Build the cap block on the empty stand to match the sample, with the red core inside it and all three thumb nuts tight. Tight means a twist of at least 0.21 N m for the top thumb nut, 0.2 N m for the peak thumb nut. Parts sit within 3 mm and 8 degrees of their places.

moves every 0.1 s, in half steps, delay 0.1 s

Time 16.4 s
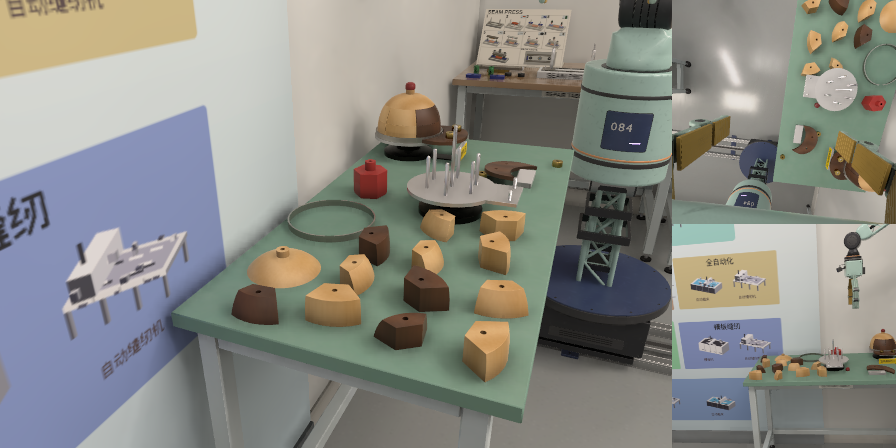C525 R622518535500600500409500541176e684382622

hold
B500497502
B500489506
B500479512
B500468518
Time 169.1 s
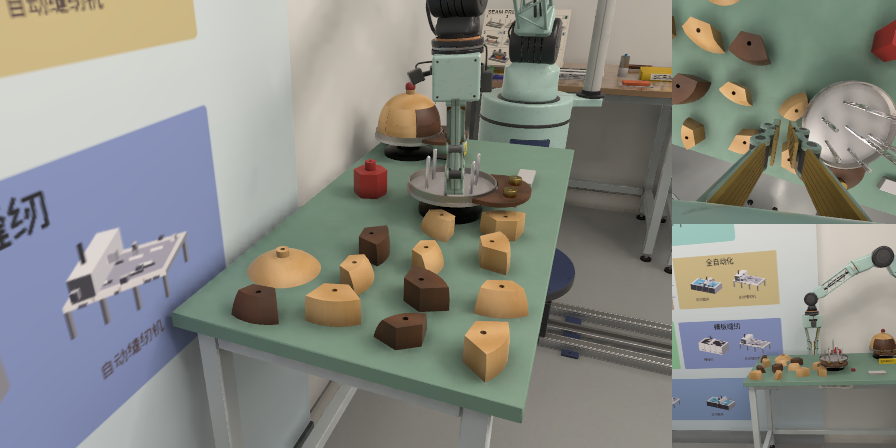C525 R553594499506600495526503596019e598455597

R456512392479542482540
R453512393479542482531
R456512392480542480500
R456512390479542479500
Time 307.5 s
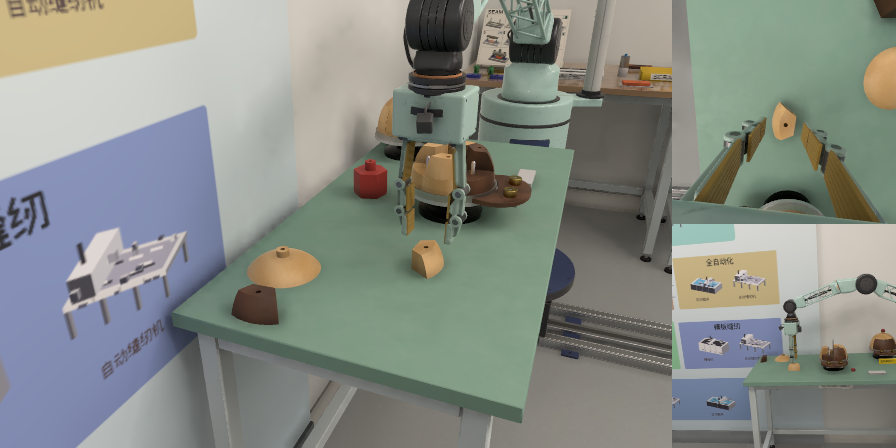C525 R538604474500600500413500549067e589491576

R500540500
R500542500
R500538500
R498530499
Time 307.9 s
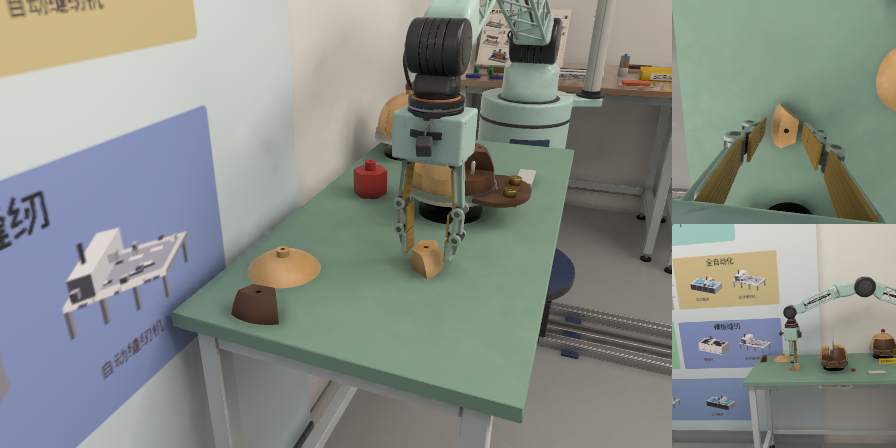C525 R538613474500600501413500549067e588495575

R500522500
R500512500
R500506500
hold
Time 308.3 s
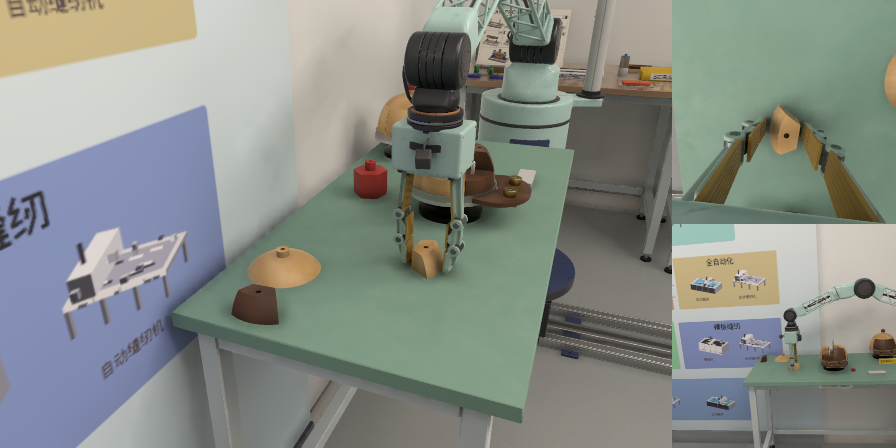C525 R538618473500600500413500549067e588497574

hold
hold
R500500500500500500460
R500500500500500500460
R500500500500500500460
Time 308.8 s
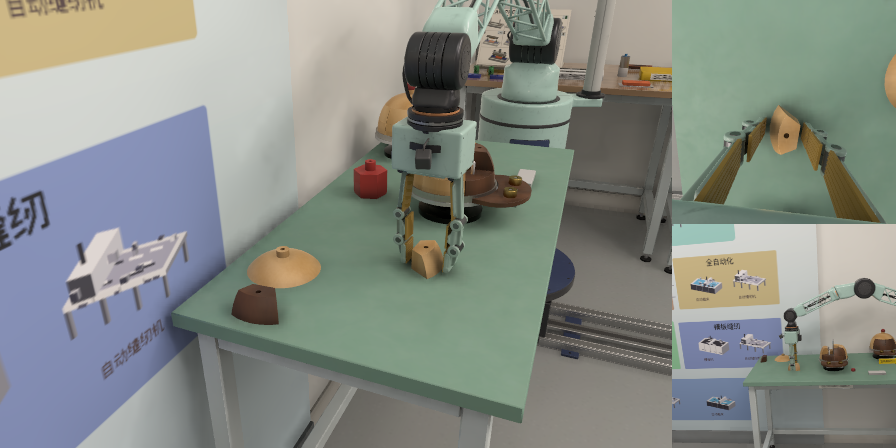C525 R538618473500600500413500549067e588497574

R500500500500500500460
R500500500500500500460
R500502500500500500490
R500502500500500500490
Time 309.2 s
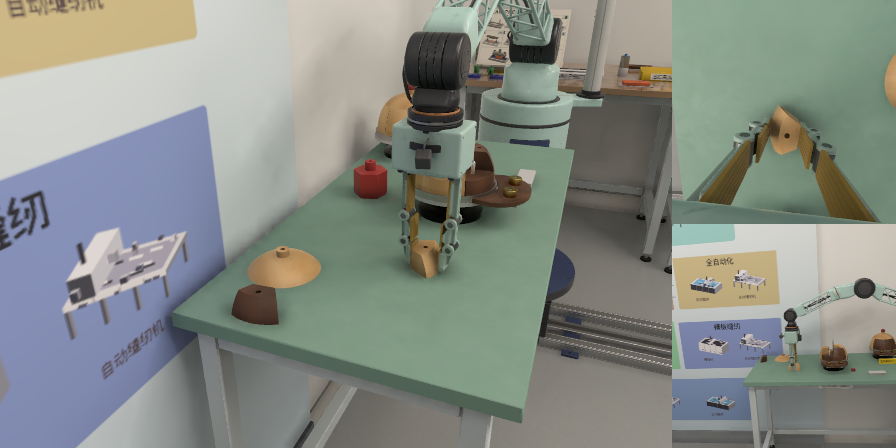C525 R538618473500600500413500549047e588497574

R500502500500500500490
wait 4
R502486501500502500500
R502470507500508500500
R503452518500522500500
R502446528498536499500
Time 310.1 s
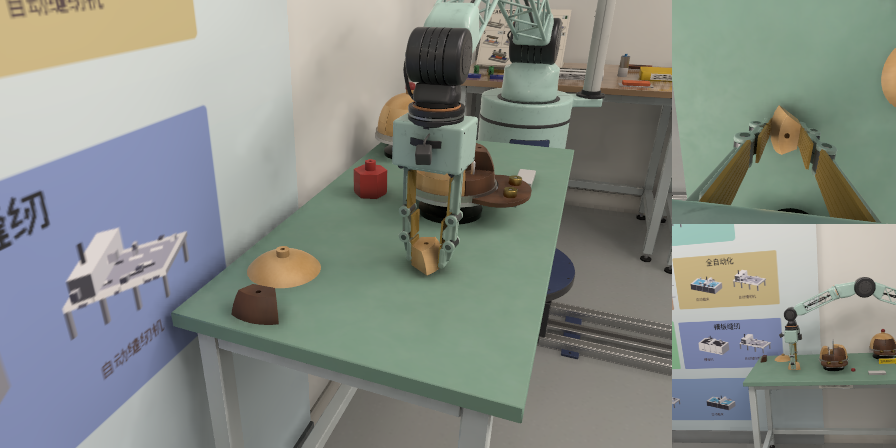C525 R538615474500600500414500552047e589495575

R504448541501546498500
R505454546501554498500
R506458548501558498500
R506456551501558498500
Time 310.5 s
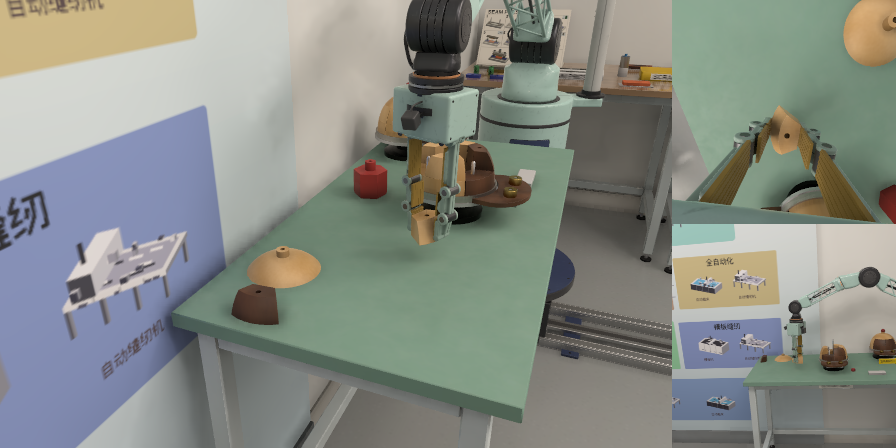C525 R539604482500600499437501578047e590480582

R506456551504558498500
R505458549504558498500
R505458546504558498500
R503458548503558497500
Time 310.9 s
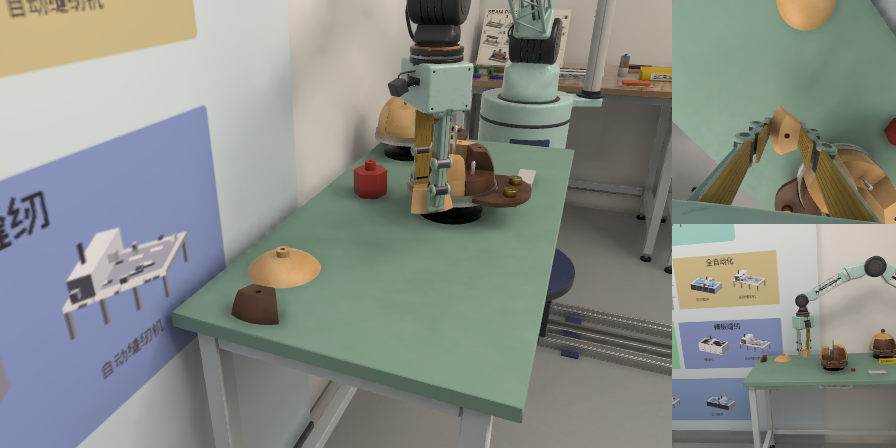C525 R540595493499600499478501598047e592466591

R505458549503558497500
R505458549503556497500
R506458548504558498500
R506460548504558498500
